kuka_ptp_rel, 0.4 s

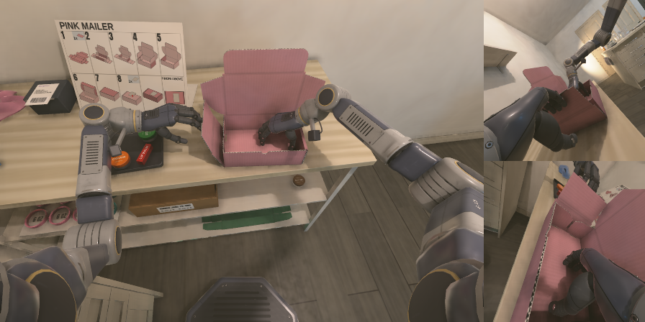R joints 35 64 -80 62 94 -62 -57, 570 -115 17, 1 1 -100, 27 96 2, 79, tips 15 -1 124, 21 93 125, 4 94 125, -13 94 122, -27 94 108. L joints 32 38 -21 65 90 -93 -80, 539 150 104, 14 -62 -77, -17 75 -64, 58, tips 15 -11 124, 21 -84 126, 4 -83 125, -12 -83 122, -28 -85 109. Torso joints 584. Base. Head 0 55. Camera 102 1 594, 57 0 -82, 0 -100 0

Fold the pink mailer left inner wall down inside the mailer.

R: GRIP(64.4)
R: SET_thumb({thumb_x -0.5, thumb_y 1.5, thumb_z 1.2})
R: SET_middle({middle_x -0.2, middle_y -0.9, middle_z -0.4})
L: PTP_REL {A1 -4.11, A2 -2.79, A3 -1.65, A4 1.51, A5 1.02, A6 6.20, A7 -0.11}
L: GRIP(57.8)
